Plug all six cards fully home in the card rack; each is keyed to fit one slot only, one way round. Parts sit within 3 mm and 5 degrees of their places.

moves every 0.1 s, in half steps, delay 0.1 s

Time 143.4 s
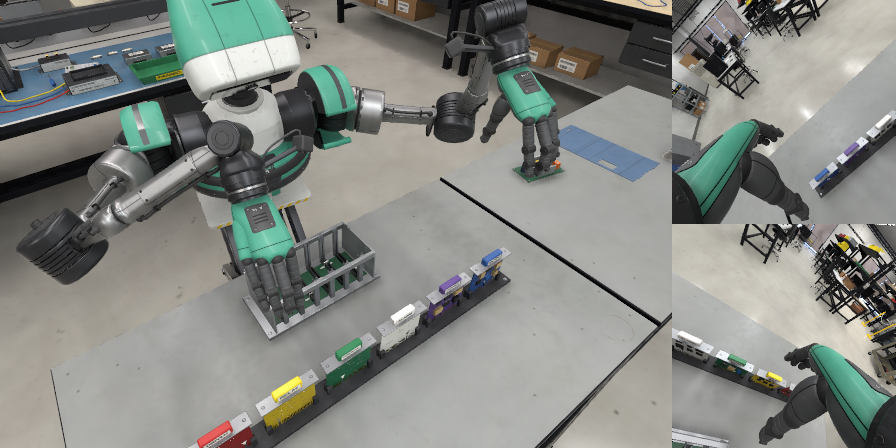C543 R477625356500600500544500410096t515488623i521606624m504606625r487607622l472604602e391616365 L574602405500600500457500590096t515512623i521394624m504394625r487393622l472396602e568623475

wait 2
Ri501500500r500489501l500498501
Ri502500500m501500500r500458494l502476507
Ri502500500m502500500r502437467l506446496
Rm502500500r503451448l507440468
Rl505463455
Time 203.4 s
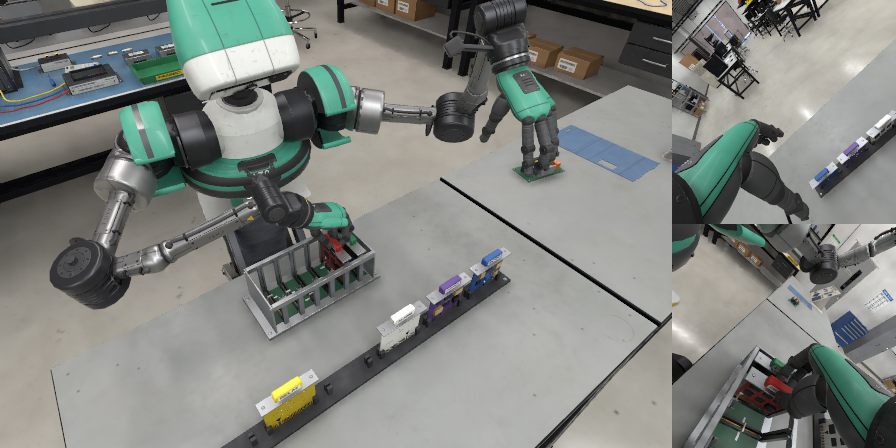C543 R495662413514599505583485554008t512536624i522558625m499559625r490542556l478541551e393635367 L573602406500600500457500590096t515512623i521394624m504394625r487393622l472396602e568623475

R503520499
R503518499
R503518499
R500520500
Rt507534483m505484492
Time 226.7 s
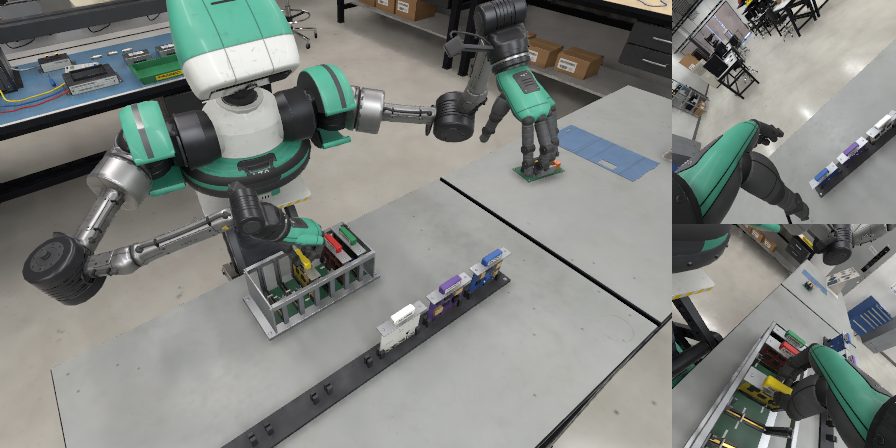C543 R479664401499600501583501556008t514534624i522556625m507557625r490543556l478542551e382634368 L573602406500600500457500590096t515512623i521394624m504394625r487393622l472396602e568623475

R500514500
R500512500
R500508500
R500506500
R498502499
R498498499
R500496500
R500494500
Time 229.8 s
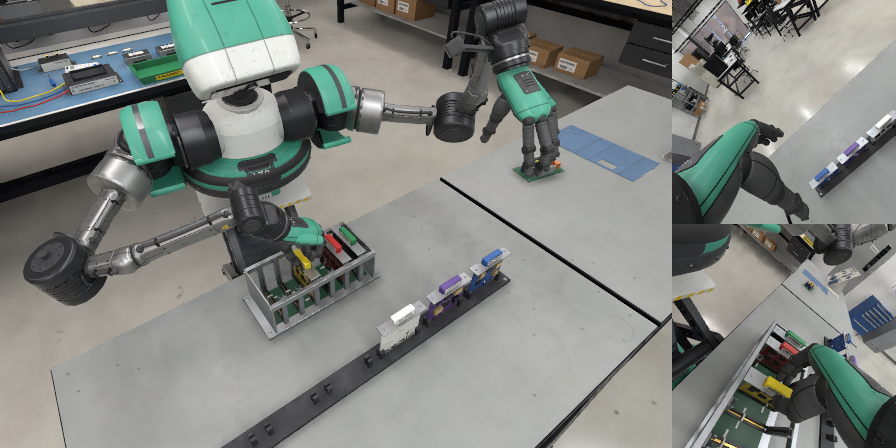C543 R479663401498600501583501556019t514529624i522563626m507563625r490541559l478541554e382634368 L574602406500600500457500590096t515512623i521394624m504394625r487393622l472396602e568623475

Ri501500500r500500503l500500503
R500498500t500497500i501503500m499504500r500500502l500500502
R500494500r500500502
R500488500
R500480500m500501500r500500501l501500501
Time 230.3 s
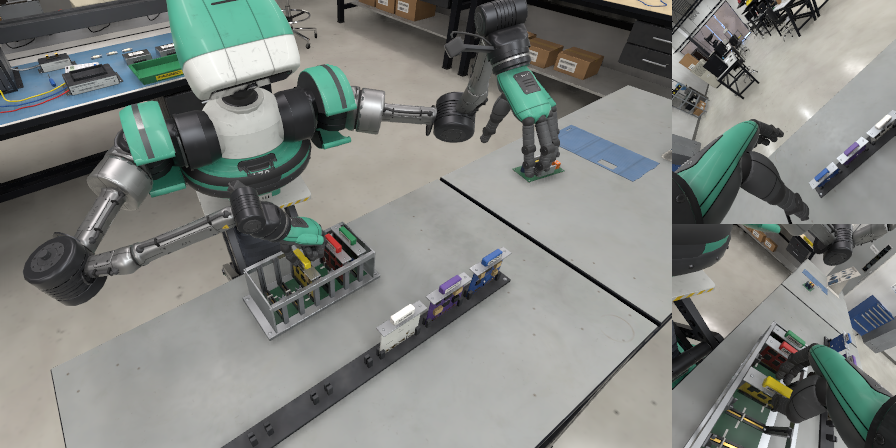C543 R479663401498600501583501556023t515528624i524566626m506566625r490540565l478540558e382633367 L574602406500600500457500590096t515512623i521394624m504394625r487393622l472396602e568623475

R500476500
R500472500
R500470500
R501468498
R504470498500502500500
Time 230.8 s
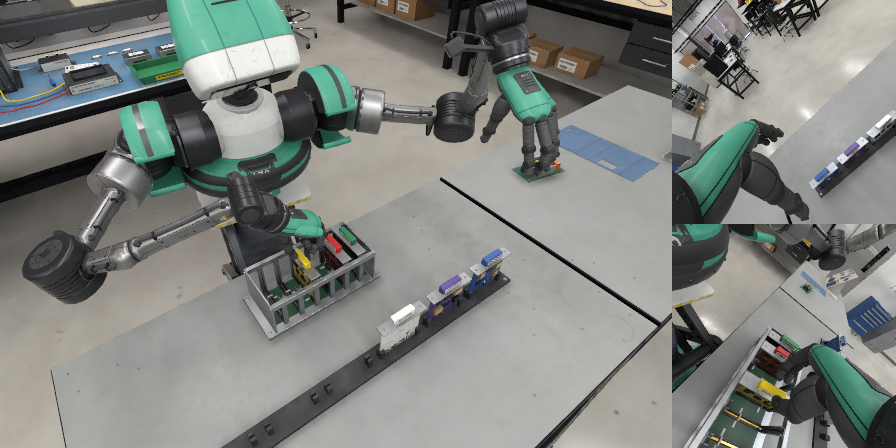C543 R479658401498600501583501556024t515527624i524566626m506567625r490540566l479540559e383631367 L574602406500600500457500590096t515512623i521394624m504394625r487393622l472396602e568623475

R507472497500506500500
R510476495500508500500
R514482490500512500500
R518490485500516500500
R522496483500520500500
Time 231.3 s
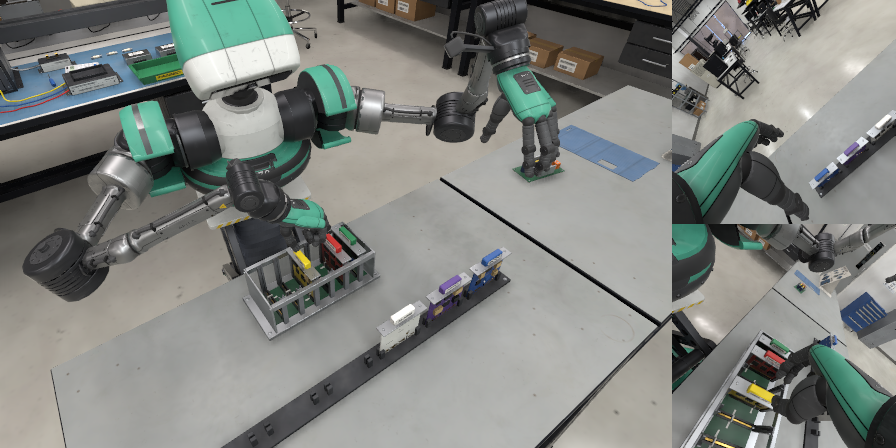C543 R481651400498600501586501551024t515527624i524566626m506567625r490540566l479540559e386628366 L574602406500600500457500590096t515512623i521394624m504394625r487393622l472396602e568623475

R526500481500522500500
R527500479500526500500
R530500478500528500500
R533500478498530499500
R536500475498532499500e518484497
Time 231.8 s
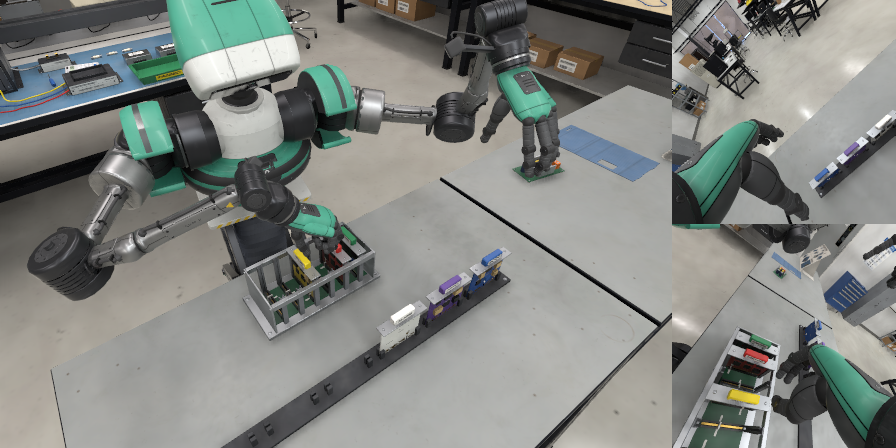C543 R488650395498600502595501532024t515527624i524566626m506567625r490540566l479540559e389627365 L574602406500600500457500590096t515512623i521394624m504394625r487393622l472396602e568623475

R536500475498534499500
R536498473498536499500
R537498471498536499500
R540498470498538499500
R542498470498538499500
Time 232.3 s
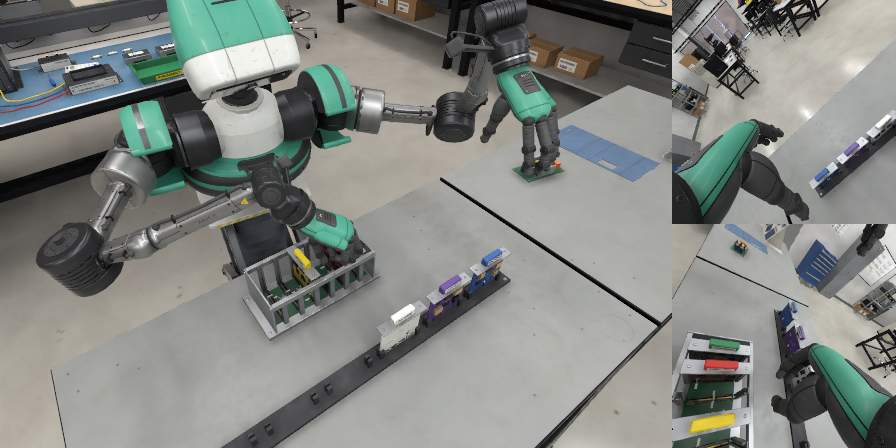C543 R497650388499600501600501503024t515527624i524566626m506567625r490540566l479540559e395623365 L574602406500600500457500590096t515512623i521394624m504394625r487393622l472396602e568623475

R542498470498538499500
R542500470498538499500
R542500470498538499500
R540500470498538499500
R538498472498538499500e543480506
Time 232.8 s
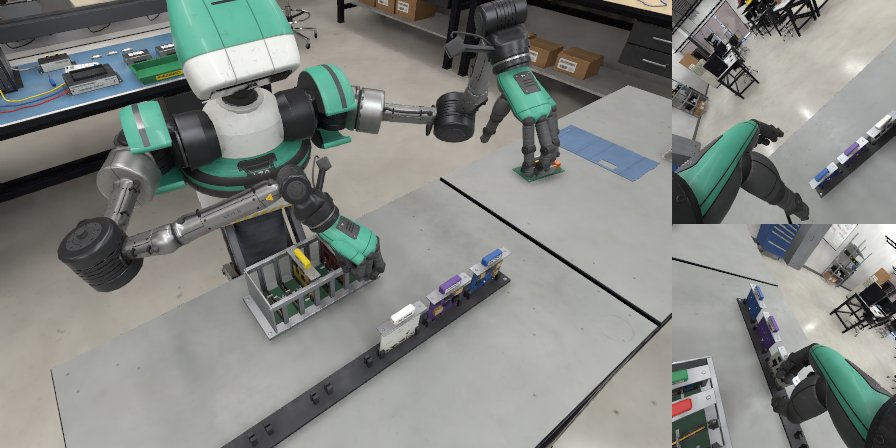C543 R508650380499600501595501470024t515527624i524566626m506567625r490540566l479540559e405621365 L574602406500600500457500590096t515512623i521394624m504394625r487393622l472396602e568623475

R537500474499536502500
R537498474497534501500
R536498475498534499500
R535498477498532499500
R533500478498530499500
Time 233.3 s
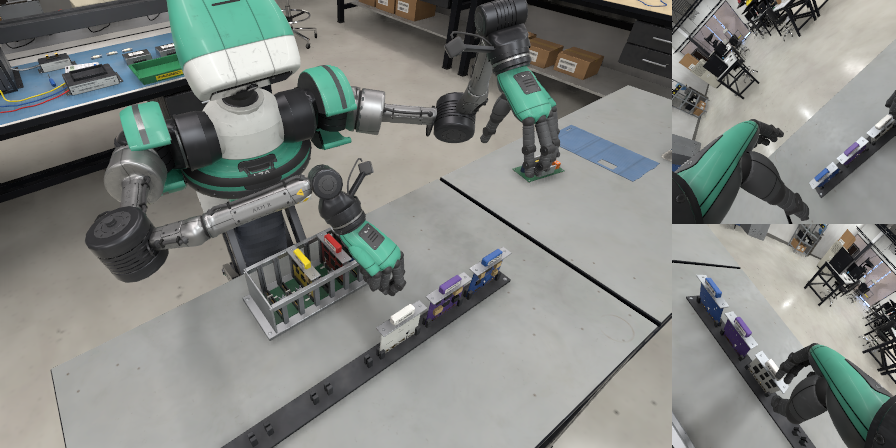C543 R518650373499600501581501442024t515527624i524566626m506567625r490540566l479540559e416617367 L574602405500600500457500590096t515512623i521394624m504394625r487393622l472396602e568623475

R531500480498528499500
R528502482500526500500
R523504481500522500500
R519510484498518499500
R516514486498516499500
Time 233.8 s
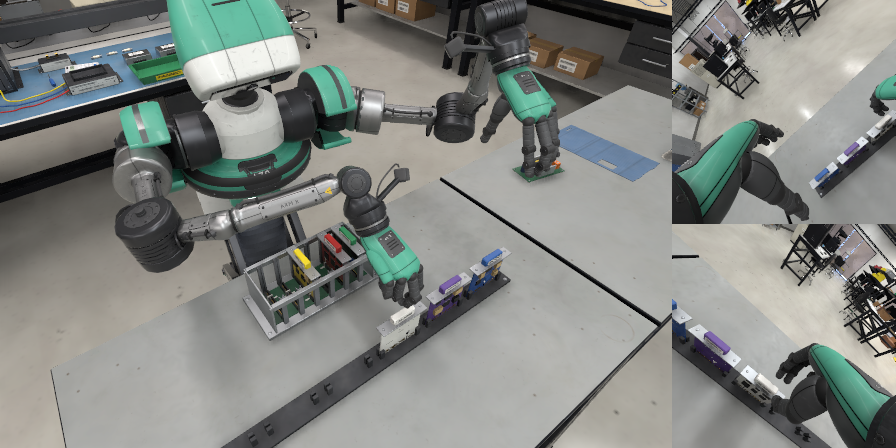C543 R525651368499600501565501424024t515527624i524566626m506567625r490540566l479540559e426616371 L574602406500600500457500590096t515512623i521394624m504394625r487393622l472396602e568623475

R514520490498512499500
R510524492500508500500
R507528497500504500500
R504528498e503506502
R503528499
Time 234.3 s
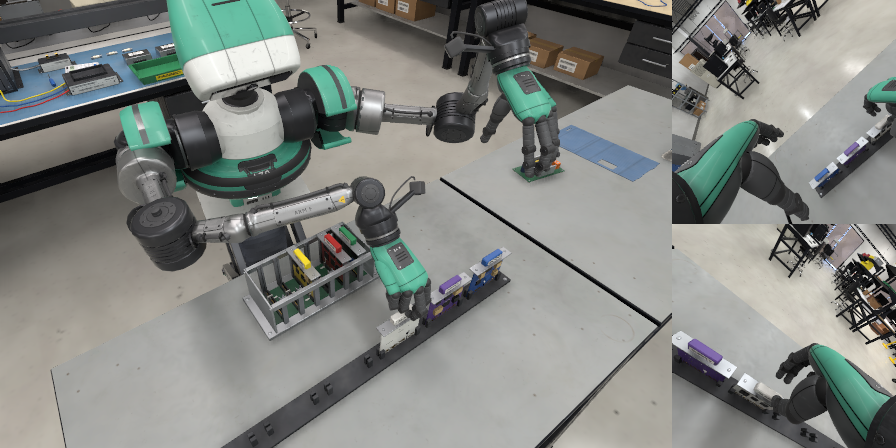C543 R529655365500600501558501418024t515527624i524566626m506567625r490540566l479540559e430618373 L574602406500600500457500590096t515512623i521394624m504394625r487393622l472396602e568623475

R500528500
R497526501
R498520499
R498514499
R497510501
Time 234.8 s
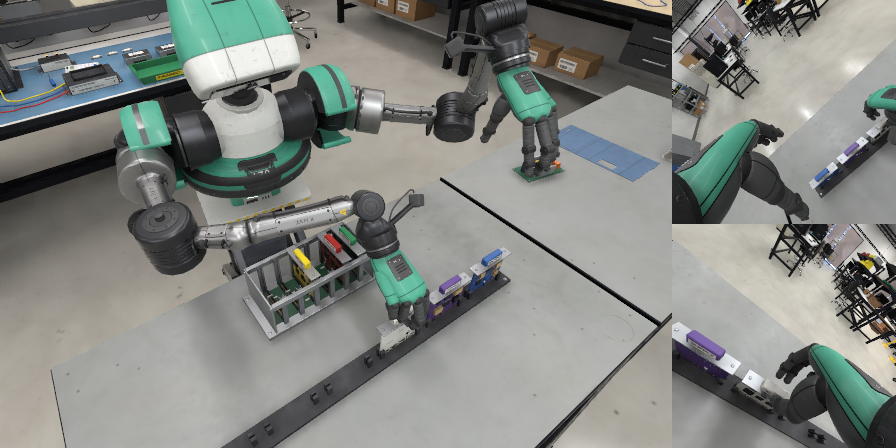C543 R529662365500600501558501418024t515527624i524566626m506567625r490540566l479540559e430620373 L574602406500600500457500590096t515512623i521394624m504394625r487393622l472396602e568623475

hold
hold
hold
Rt500503501i500495500m500496500
Rt500504501i500494500m500495500
Rt500505500i500493500m500495500
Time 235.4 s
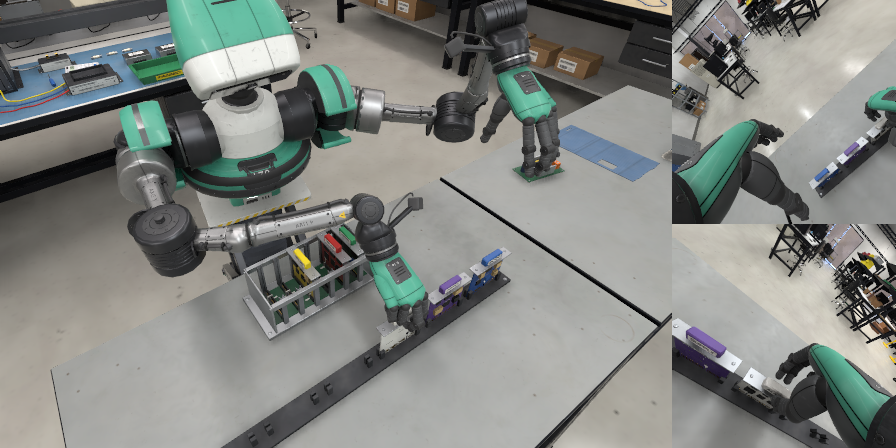C543 R529664365500600501557501418021t515529625i524564626m506565626r490540566l479540559e429621373 L574602406500600500457500590096t515512623i521394624m504394625r487393622l472396602e568623475

Rt500507500i500493500m500494500
Rt500506500i500493500m500494500
Rt500501499i500497499m500494499
Rt501505498i499496498m500499499
Rt501511497i499495498m500498498
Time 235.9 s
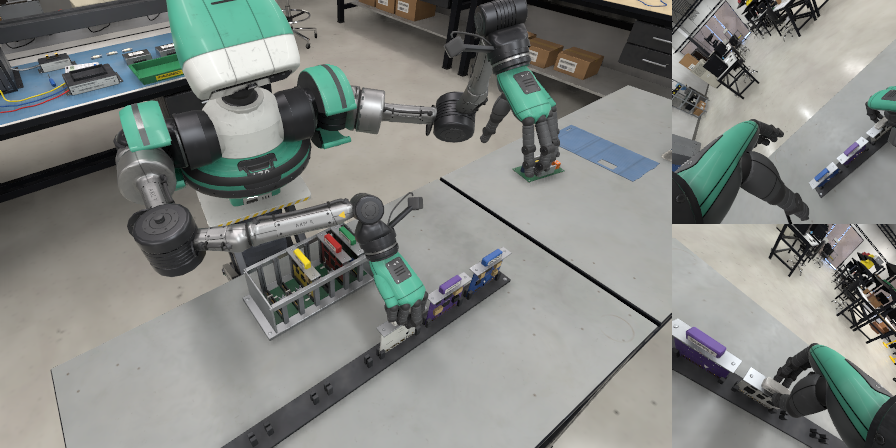C543 R529664365500600501557501418011t514531625i524557626m506557626r490540566l479540559e429621373 L574602406500600500457500590096t515512623i521394624m504394625r487393622l472396602e568623475

Rt502517496i499493498m500496498r500500497l500500497
Rt502518495i498491498m500494498
Rt501516495i498491497r500500497
Ri498490496m499494497r500500497l501501498
Rl501501498
Ri498491497r499500497l500500498
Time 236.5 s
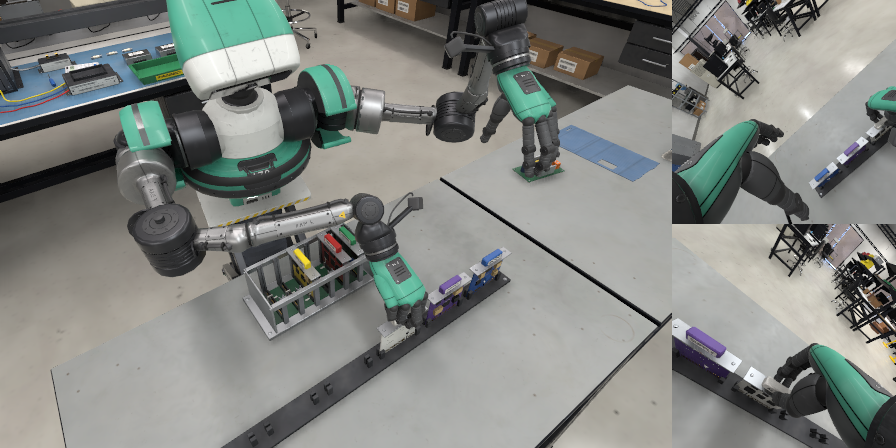C543 R529664365500600501557501418009t515533625i525557626m506558625r491540561l479540555e429621373 L574602405500600500457500590096t515512623i521394624m504394625r487393622l472396602e568623475

Rr499500497l500500498
hold
Rr500501498l500501498
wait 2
R500498500r500501499l500501499
R502496501
R502490501
R502486501r500501499
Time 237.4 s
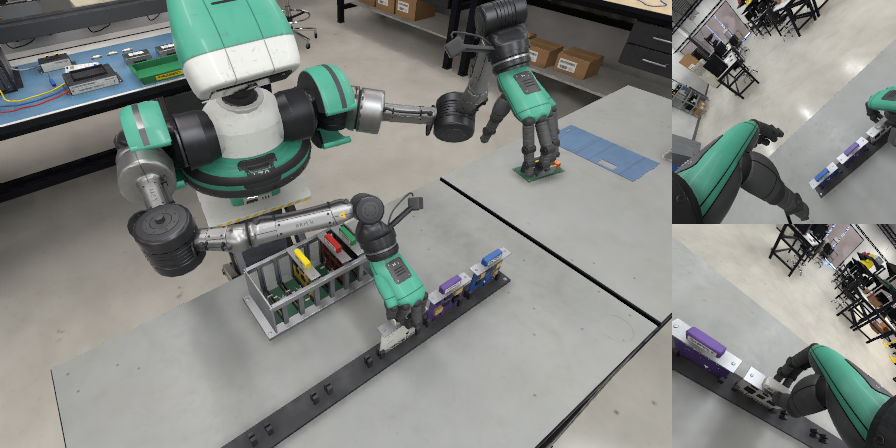C543 R529664365500600501557501418009t515533625i525557626m506558625r490542557l478542551e429621373 L574602406500600500457500590096t515512623i521394624m504394625r487393622l472396602e568623475

R500482500
R497480501
R497476501
R500476500
R500472500
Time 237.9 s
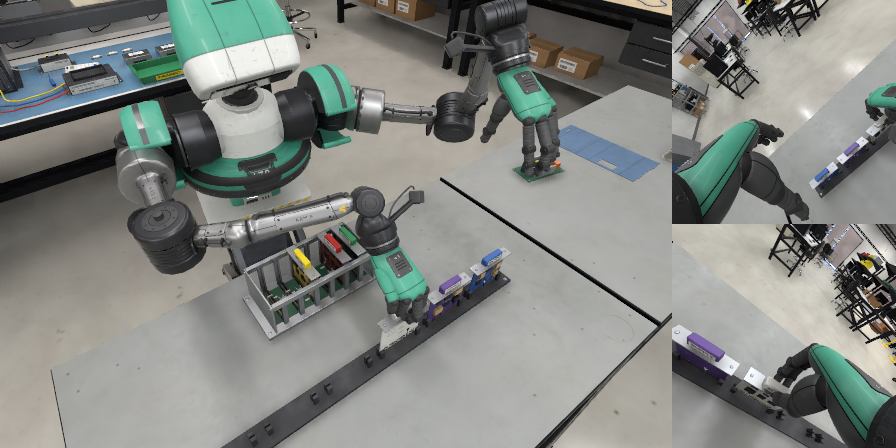C543 R529660365500600501557501418009t515533625i525557626m506558625r490543556l478542551e430619373 L574602406500600500457500590096t515512623i521394624m504394625r487393622l472396602e568623475

R499470502
R499468502
R501468503
R497466505500498500500
R495466509500494500500e498478499
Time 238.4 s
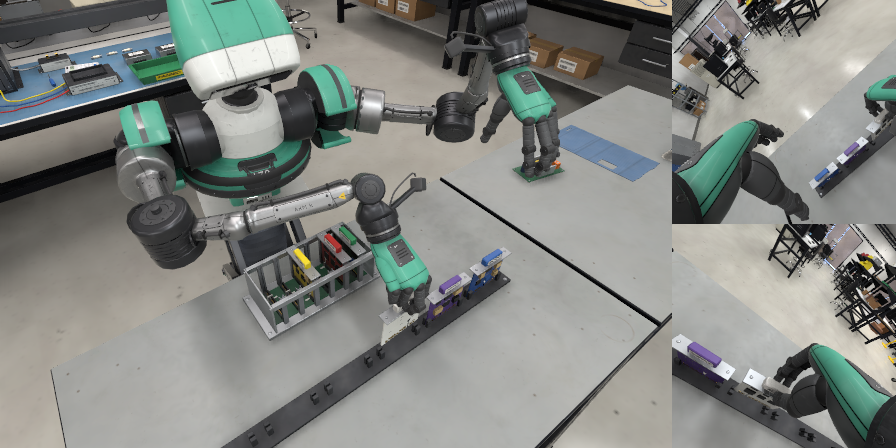C543 R529652366500600501557501418009t514534625i525557626m506558625r490543556l478542551e430616373 L574602406500600500457500590096t515512623i521394624m504394625r487393622l472396602e568623475

R493466512500490500500
R491466515500488500500
R487466518500484500500
R485468521500480500500
R480468521500476500500
